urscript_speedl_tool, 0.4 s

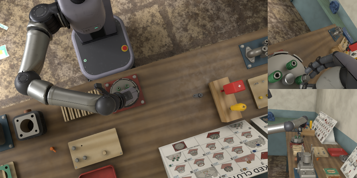R -19 1005 90, -1 100 -1, 89 2 45, 17, tips 12 24 104, 20 54 105, 5 54 106, -9 34 55. Base. Camera 1122, 0 99 11, 100 0 0

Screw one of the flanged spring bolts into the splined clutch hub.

speedl(in_tool([0.001, 0.002, 0.002, -0.01, 0.00, -1.99]), a=5)
rq_move(216)
set_thumb([0.000, 0.008, 0.000])
set_index([0.000, -0.009, 0.000])
set_middle([0.000, -0.015, -0.003])
set_ring([0.000, 0.000, 0.000])
set_base([0.000, 0.000, 0.000])
